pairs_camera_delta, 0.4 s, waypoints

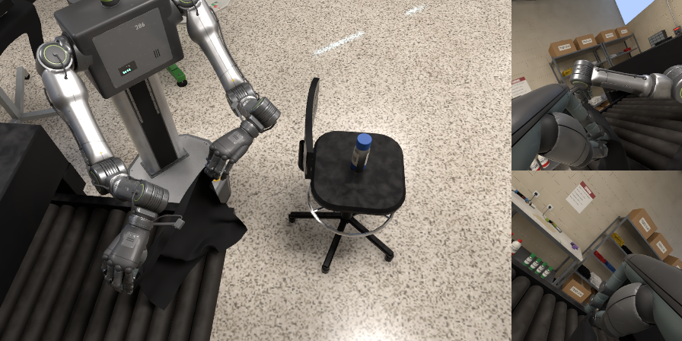R -341 310 1086, -23 87 43, -23 38 -89, 0, tips 15 48 148, 27 60 150, 5 57 149, -15 58 145, -33 59 130. L -142 -2 1276, -45 72 52, 52 -26 81, 0, tips 16 -46 149, 26 -59 149, 5 -58 150, -15 -57 145, -33 -60 130. Camera 2145, -7 -57 -82

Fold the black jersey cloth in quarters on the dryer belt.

R: position x=-55 y=+16 z=+77 rotation rx=+3.4 ry=+3.4 rz=+13.7 grip=+1 thumb thumb_x=+4 thumb_y=+17 thumb_z=-6 index index_x=-3 index_y=-10 index_z=-4 middle middle_x=+0 middle_y=-3 middle_z=-1 little little_x=+0 little_y=+0 little_z=+0 | L: position x=-57 y=+15 z=+77 rotation rx=+0.8 ry=+1.0 rz=+17.1 grip=+1 thumb thumb_x=+3 thumb_y=-20 thumb_z=-7 index index_x=-1 index_y=+8 index_z=-3 middle middle_x=+0 middle_y=+6 middle_z=-3 ring ring_x=+0 ring_y=+0 ring_z=+0 little little_x=+1 little_y=-1 little_z=+0
